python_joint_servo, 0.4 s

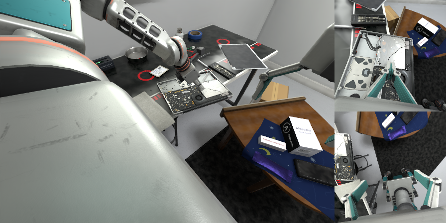R joints 131 4 -94 88 -97 108 -131, 493 47 254, 0 0 -100, 0 -100 0, 144. L joints -35 115 24 120 67 -34 60, 615 380 43, 56 -19 -81, -33 -94 -1, 0. Torso joints 180. Camera 164 61 506, 38 50 -78, 80 -61 0
right.servo_j([2.292, 0.072, -1.647, 1.543, -1.689, 1.880, -2.295])
right.gripper.move(0.144)
left.servo_j([-0.617, 2.015, 0.426, 2.095, 1.171, -0.590, 1.040])
left.gripper.move(0.000)
torso.move(0.180)

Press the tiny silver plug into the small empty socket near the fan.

left.servo_j([-0.729, 1.869, 0.534, 2.186, 0.843, -0.671, 1.304])
